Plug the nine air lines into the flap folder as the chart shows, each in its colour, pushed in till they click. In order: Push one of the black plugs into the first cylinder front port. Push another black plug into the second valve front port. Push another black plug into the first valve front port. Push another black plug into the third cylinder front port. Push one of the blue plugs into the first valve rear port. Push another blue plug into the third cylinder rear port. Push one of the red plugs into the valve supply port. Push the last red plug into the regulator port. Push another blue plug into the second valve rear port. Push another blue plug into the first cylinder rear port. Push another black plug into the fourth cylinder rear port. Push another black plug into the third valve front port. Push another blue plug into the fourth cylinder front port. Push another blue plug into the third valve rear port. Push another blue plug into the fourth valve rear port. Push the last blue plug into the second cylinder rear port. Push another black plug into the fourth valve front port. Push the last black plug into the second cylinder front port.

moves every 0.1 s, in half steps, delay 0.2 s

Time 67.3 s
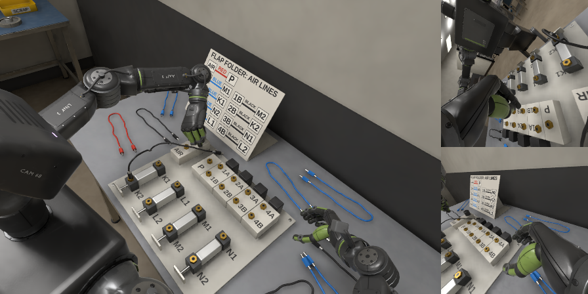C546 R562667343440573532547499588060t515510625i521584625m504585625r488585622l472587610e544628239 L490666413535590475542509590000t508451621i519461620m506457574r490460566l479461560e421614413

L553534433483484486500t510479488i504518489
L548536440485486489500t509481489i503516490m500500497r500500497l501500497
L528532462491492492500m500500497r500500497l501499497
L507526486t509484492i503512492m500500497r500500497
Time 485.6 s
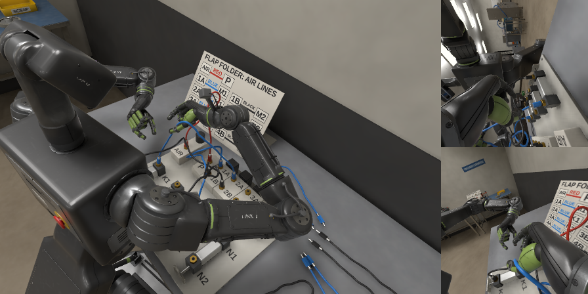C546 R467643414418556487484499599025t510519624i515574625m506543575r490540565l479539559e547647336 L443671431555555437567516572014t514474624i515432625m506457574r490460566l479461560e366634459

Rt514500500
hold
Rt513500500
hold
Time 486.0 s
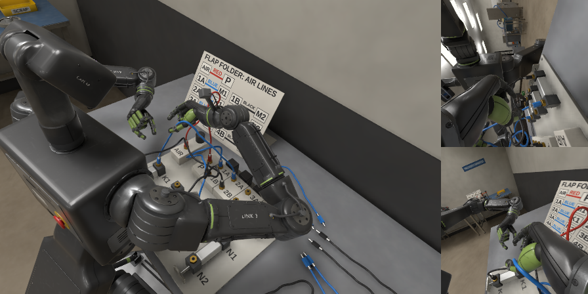C546 R467643414419556487483499599025t513519624i515574625m506543575r490540565l479539559e547647336 L443671431554555437567516572014t514474624i515432625m506457574r490460566l479461560e366634459

R507482496t508500500 L499496496502500499500
R507496499t503505499i500496499m500500499 L495484497504496489500
R507514502t501501500i500498500 L489470502507490478500
R504526502t501504499i500496500 L481460503508486475500
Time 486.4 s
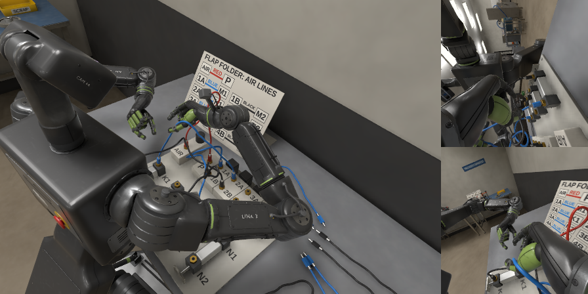C546 R468644414419556487483499599024t514520625i515574625m506543575r490540565l479539559e547647336 L443671431555554437567515572014t514474624i515432625m506457574r490460566l479461560e366634459

R503532503498500494500t501499500i500501500 L479454503503484476500
R505524503500500484500i500501500m500500501 L476446502497482479500
R510512505503500473500 L474438501492478481500
R511504504504500468500 L472436498490478482500
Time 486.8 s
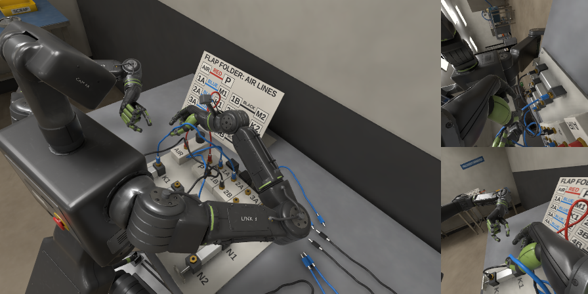C546 R469649415420559487484500599020t515523624i515571625m506543574r490540565l479539559e546650335 L440661432571545446560500580014t514474624i515432625m506457574r490460566l479461560e354630455

R511502501505500466500t500499500 L472438495490478485500
R511500501505500466500 L483460496492486491500
R511502501505500466500 L495484497
R513500502507500468500 L502496499499500498500
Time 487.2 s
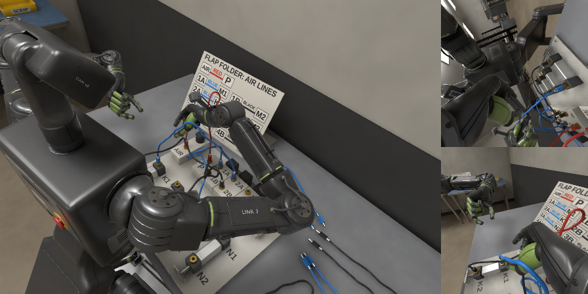C546 R472651417436576489484500599022t515521624i515573625m506543575r490540565l479539559e547644338 L434648432584533456546500589014t514474624i515432625m506457574r490460566l479461560e340626448

R511496501505500469500
R511492498505500466500
R510492497505500466500
R509492498505500466500t500501500
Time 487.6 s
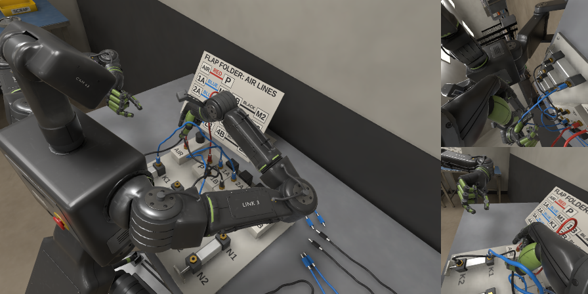C546 R475652418456590493484500599022t515521624i515573625m506543575r490540565l479539559e548637343 L434647433584531457546500589014t514474624i515432625m506457574r490460566l479461560e339625447

R509492498505500469500
R509484495503500476500e499462514
R509472492503500485500
R508464491502500490500
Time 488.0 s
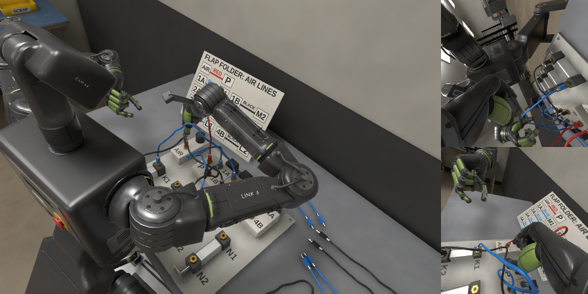C546 R478651418479598496484500599022t515522624i515573625m506543575r490540565l479539559e548629347 L434647433584531457546500589014t514474624i515432625m506457574r490460566l479461560e339625447

R505460488
R505458488500500497500
R508458491500500497500
R505472493
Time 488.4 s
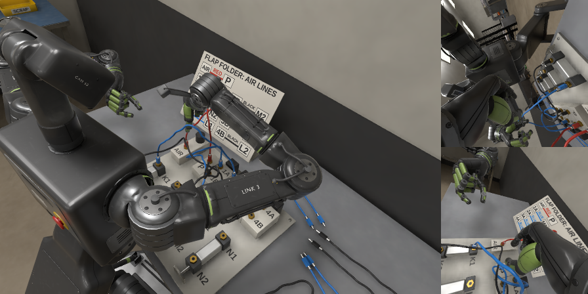C546 R480643416485599497484500599021t515522624i515573625m506543575r490540565l479539559e548622348 L434648433584531457546500589014t514474624i515432625m506457574r490460566l479461560e339625447

hold
hold
hold
R503466500500500503500t500502500i500499500
R505434503499500508500t500508499i500493499m500500498r500500499l500500499
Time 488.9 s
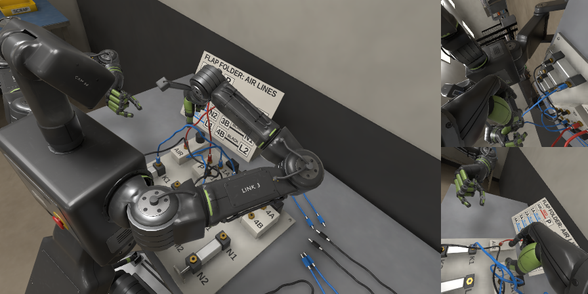C546 R480639416486599497484500599021t515522624i515573625m506543575r490540565l479539559e548619348 L434647433584531457546500589014t514474624i515432625m506457574r490460566l479461560e339625447

R508424503499500508500t500504500i500497500m500500499r500500501l501500500
R513428497499498511500t501512498i501488498m500500497r500500498l500500498
R534442469497498518500t500500501i500500501m500500501r500500501l500500501
R554458440495496525500t500506499i500493499m500500499r500500498l500500499
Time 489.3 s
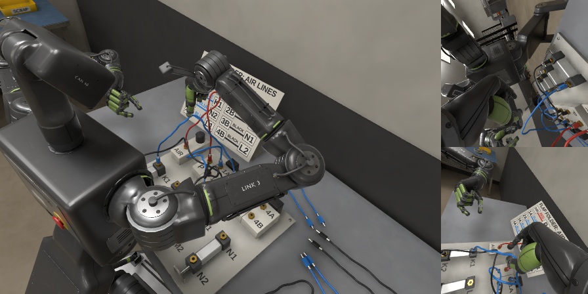C546 R481628417482598497484500599014t515527624i515568625m506543573r490540565l479539559e547614350 L434647433584531457546500589014t514474624i515432625m506457574r490460566l479461560e339625447

R562468425495494528500t499494501i499504501m500500502r500500502l500500501
R563472423495494528500t499496501i499502501
R558480424494494526500
R554490422494494524500t500499500
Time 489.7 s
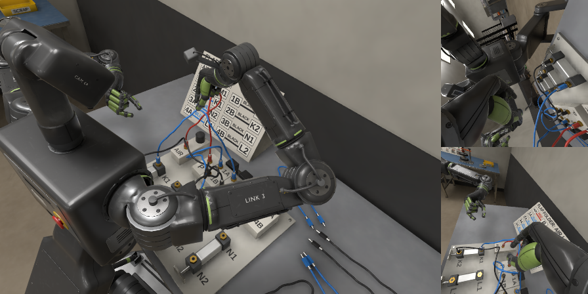C546 R492617404463593493480500598010t515529624i515565625m507543573r490540565l479539559e553618332 L434647432584531457546500589014t514474624i515432625m506457574r490460566l479461560e339625447

R552502419493492519500e504520407
R550510417493492516500i500499500
R549514416496492517500
R548516414496492517500
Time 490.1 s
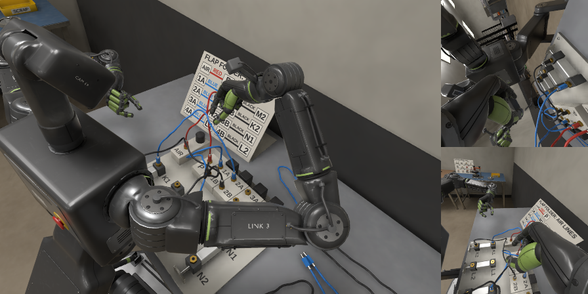C546 R502615390450586488477500597014t515527624i515568626m507543574r490540566l478539559e554622317 L434647432584531457546500589014t514474624i515432625m506457574r490460566l479461560e339625447

R549516416495492515500
R549518419493492514500
R547530423495494512500
R545544427496494511500
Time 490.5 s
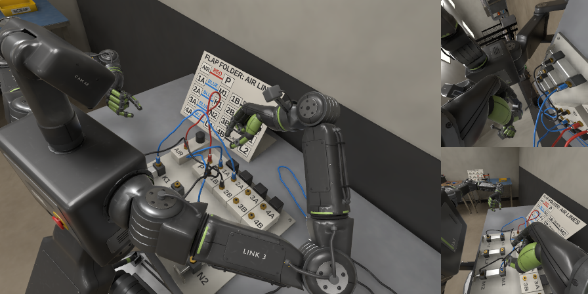C546 R512618371441579483471499596013t515527624i515567626m507543574r490540566l478539559e551625296 L434647432584531457546500589014t514474624i515432625m506457574r490460566l479461560e339624447

R547550428495492510500
R545546435495492510500
R527526461e484488475
R508508485
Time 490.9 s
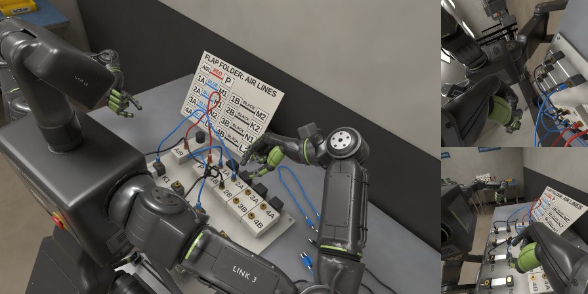C546 R523627355435572477467500594013t515527624i515567626m507543574r490540566l478539559e543621277 L434647432584531457546500589014t514474624i515432625m506457574r490460566l479461560e339624447

hold
hold
L499500498
hold
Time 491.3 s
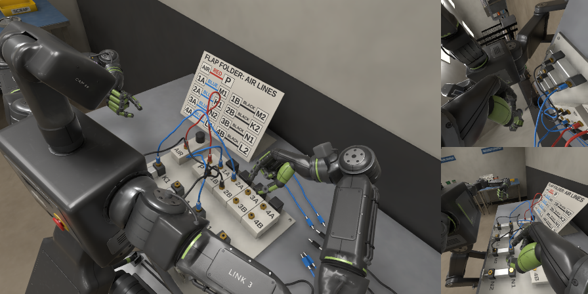C546 R526630349433571476465500594013t515527624i515567626m507543574r490540566l478539559e541619274 L434647432584531457546500589014t514474624i515432625m506457574r490460566l479461560e339625447

R498500501
R497500503
hold
hold
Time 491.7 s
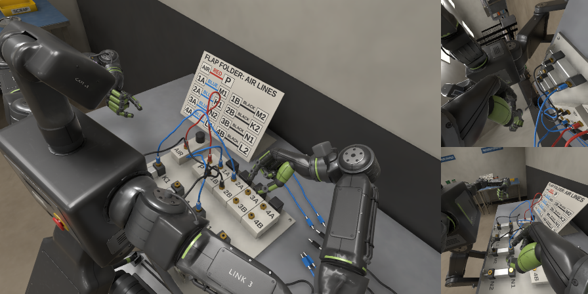C546 R526630350434571475465500594013t515527624i515567626m507543574r490540566l478539559e541619274 L434647432584531457546500589014t514474624i515432625m506457574r490460566l479461560e339625447

hold
L508528488506502510500
L516560476513504521500
L521572472512506524500
L519572473512506524500e535510523
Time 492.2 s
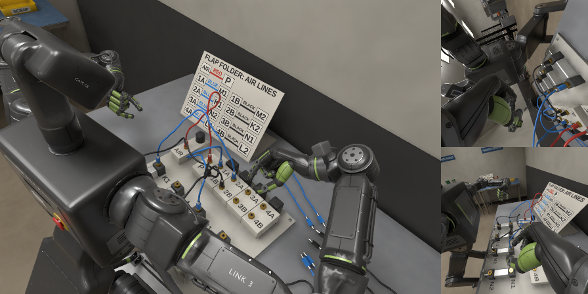C546 R526630350434571475465500594013t515527624i515567626m507543574r490540566l478539559e541619274 L435650431583535457546500589014t514474624i515432625m506457574r490460566l479461560e340626447

L518572472515504524500
L518570472515504524500
L519558476510504518500
L520542480506502510500
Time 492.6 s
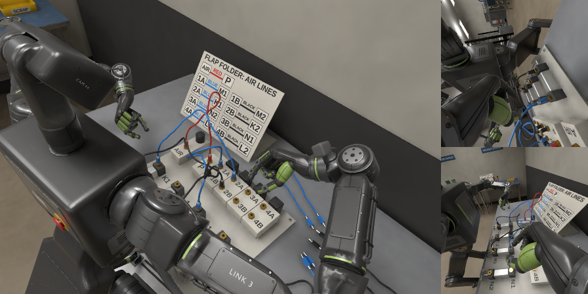C546 R526631350434571475465500594013t515527624i515567626m507543574r490540566l478539559e541620274 L439667425573553458550500587014t514474624i515432625m506457574r490460566l479461560e347628452

L518530484
L515526487
L516522488
L519522489
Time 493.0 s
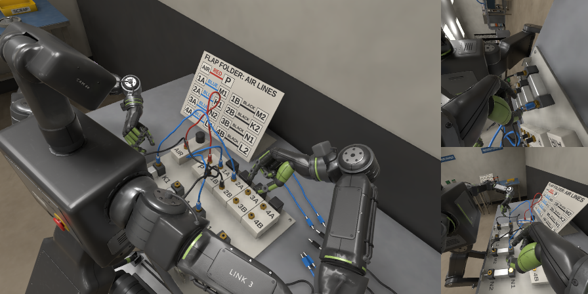C546 R526631350434571475465500594013t515527624i515567626m507543574r490540566l478539559e541620274 L444678421567562460552500586014t514474624i515432625m506457574r490460566l479461560e354632455

L518522487
L516520488
L509512492
hold
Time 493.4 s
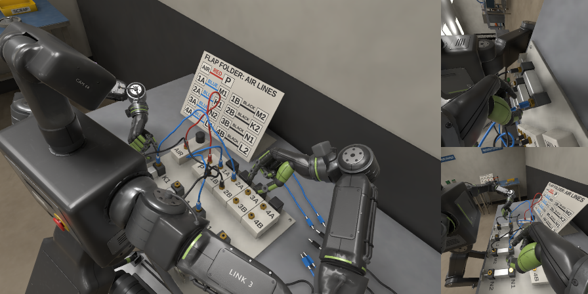C546 R526631350434571475465500594013t515527624i515567626m507543574r490540566l478539559e541620274 L448683418567562460551500586014t514474624i515432625m506457574r490460566l479461560e359635457

hold
hold
L497498500
hold
L496498501
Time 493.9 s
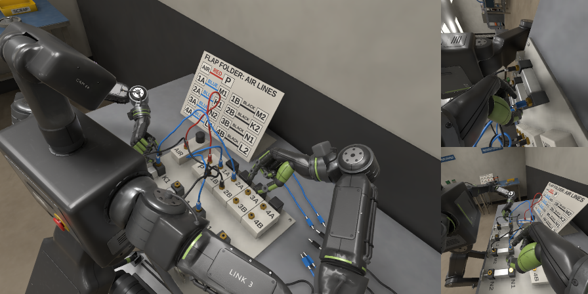C546 R526631350434571475465500594013t515527624i515567626m507543574r490540566l478539559e541620274 L449685417567562460551500586014t514474624i515432625m506457574r490460566l479461560e360636457

hold
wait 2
L502502499t501498500i500502500
L506506495t501493499i501507499m500500498r500499498l500499498
L509508492t500498500i500502500m500499500r500500499l500500499
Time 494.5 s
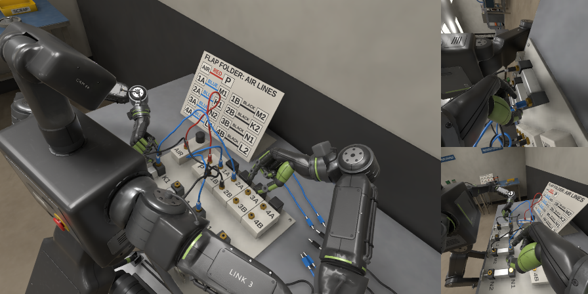C546 R526631350434571475465500594013t515527624i515567626m507543574r490540566l478539559e541620274 L449685418567562460551500586014t514474624i515432625m506457574r490460566l479461560e360636457

L508506493t501492498i501508498m500500498r500500498l500500498
L503504497t500503501i499498501m500500501r500500501l500500501
L499500498l500500501
Lt500505501
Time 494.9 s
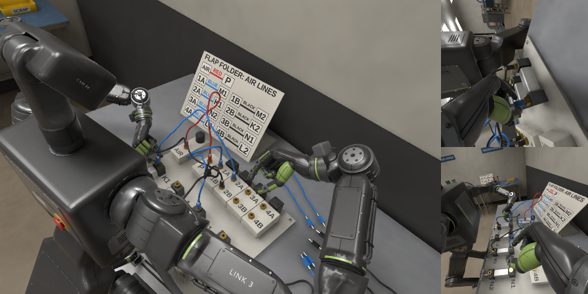C546 R526631350434571475465500594013t515527624i515567626m507543574r490540566l478539559e541620274 L451687416567562460551500586008t515469623i516436625m506456573r490460565l479461559e362637457

Lt500496500i500505500
Lt500495500
Li501506500
Lt500501500i501505500
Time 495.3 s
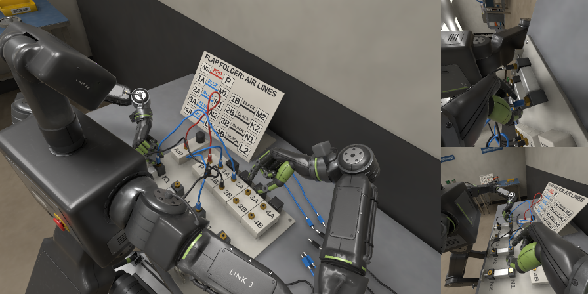C546 R526631350434571475465500594013t515527624i515567626m507543574r490540566l478539559e541620274 L451687416567562460551500586011t515472624i515435626m506457574r490460566l479461560e362638457

Li501505500
Lt500493498i501507498
Lt502480494i503518493m500500497r500500498l500500498
Lt503471489i505526487r500500497l501500497
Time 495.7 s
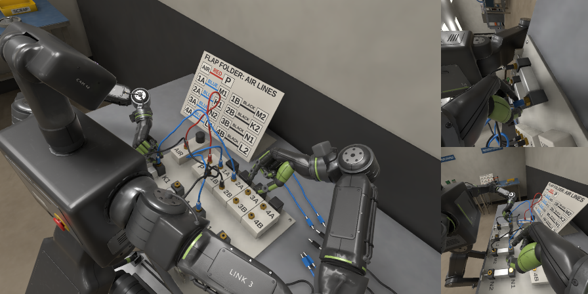C546 R526631350434571475465500594013t515527624i515567626m507543574r490540566l478539559e541620274 L451687416567562460551500586006t515470624i516442626m506457574r490460566l479461560e362637457

Lt503472489i505526487m500500497
Lt503471488i505528486m500500497r500500497l501499497
Lm500500497r500500497
Lm500500497l500500498
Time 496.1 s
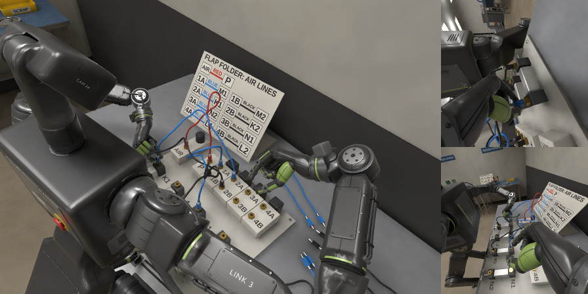C546 R526631350434571475465500594013t515527624i515567626m507543574r490540566l478539559e541620274 L451687416567562460551500586002t515467624i516443625m506457571r490460563l479461557e362638457

Lm500500497r500500497l500500498
hold
Lm500500497r500499497l500499498
L497500500
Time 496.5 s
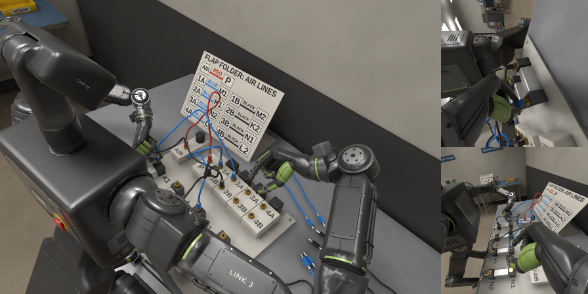C546 R526631350434571475465500594013t515527624i515567626m507543574r490540566l478539559e541620274 L451687416567562460551500586002t515467624i516443625m506456567r490460560l479460554e362638457

L497504500498500501500m500500497l500499498
L498508501497500503500m500499498r499499498
L498512501497500503500t504469486i506530484m500499498l500499499
L498514501497500503500
L497518503495500504500t506470487r500498499
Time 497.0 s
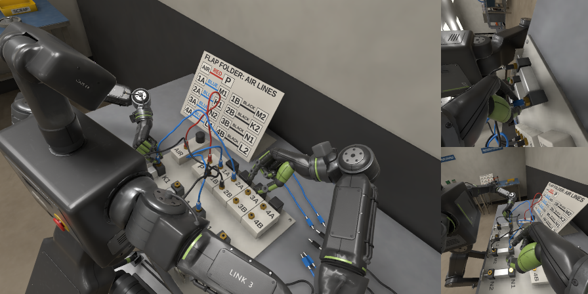C546 R526631350434571475465500594013t515527624i515567626m507543574r490540566l478539559e541620274 L451687416567562459551501586002t514466624i516443625m506456564r490459557l479459552e363638457

L495516504t508472488
L494516505497500503500
L492516507497500503500
L492516507t509473488i506529485
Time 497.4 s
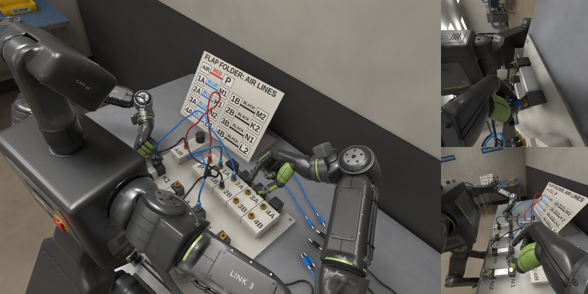C546 R527631350434571476465500594013t515527624i515567626m507543574r490540566l478539559e541620274 L452689416566562457551505586000t510461622i516445625m506455563r490457556l478458551e364639457

hold
hold
hold
Lt510474488i506531484
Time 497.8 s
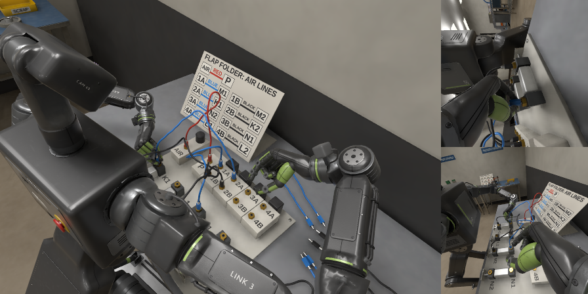C546 R526631350434571476465500594013t515527624i515567626m507543574r490540566l478539559e541620274 L452690416565561456552507585000t509459622i516444625m506455563r490457556l478458551e364640457

hold
L491506505t509479491i505527487m500500501r500501501
L493502504t508493498i502511495m500500504r500500503l500501501
L494500505t507509502i499495499m500501509r500502505l501502505
L494500505t507513502i499489500m500501509r500502508l501502508
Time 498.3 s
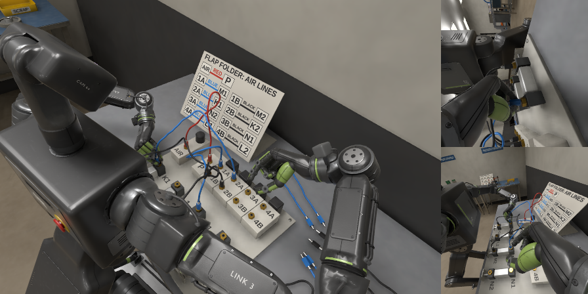C546 R526631350434571475465500594013t515527624i515567626m507543574r490540566l478539559e541620274 L452690416565561456551507585000t508459622i516444625m506455563r490457556l478458551e364640457

L493492504502508496500t506513502i499489500
L493474504507518489500t503510501i499491500m500500503r500501505
L496468501508518488500t500503500i499497500m500500502r500500502l500500501
L496472498505510493500t499499500i500501500
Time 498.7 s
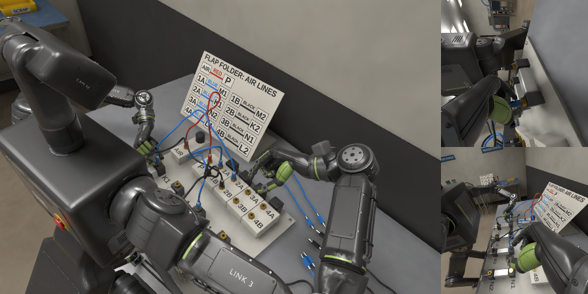C546 R526630350434571475465500594013t515527624i515567626m507543574r490540566l478539559e541620274 L451688417565561454555505583012t515472624i515434625m507456573r490459564l479461559e364640458

L497480500
L497490500
hold
hold
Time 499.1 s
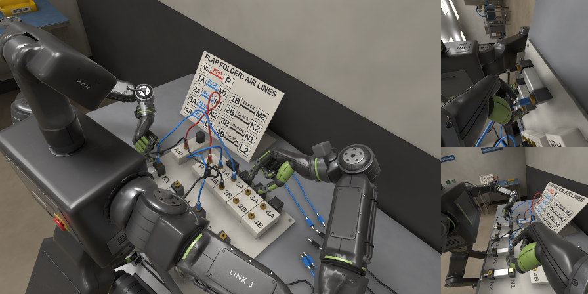C546 R526631350434571475465500594013t515527624i515567626m507543574r490540566l478539559e541620274 L451683417564560452560500580013t515473624i515433625m507457574r490459566l479461559e365637458

hold
L499500498
Lt500495500i500504500
L500500500
Lt500495500i500504500
Lt500496500i500504500
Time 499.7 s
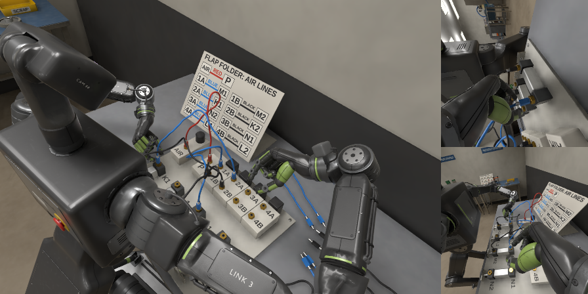C546 R526631350434571475465500594013t515527624i515567626m507543574r490540566l478539559e541620274 L451683417564560452560500580010t515471624i515435625m507456574r490459566l479461559e365637458

Lt500496500i500504500
Lt500496500i501504500
Lt500495500i501504500
Lt500495500i501504500
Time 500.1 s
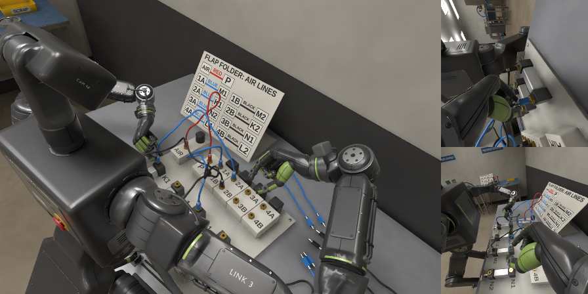C546 R526631350434571475465500594013t515527624i515567626m507543574r490540566l478539559e541620274 L451684417564559452560500580002t515465624i516440625m507456574r490459566l479461559e365638458

Lt500499500i500501500
Lt501491497i501509497m500500498r500500499l500500499
Lt502483493i503517493m500500497r500500497l500500497
L499504498t503476489i504523489m500500497
L499508498t502479491i503520491m500500497r500500497
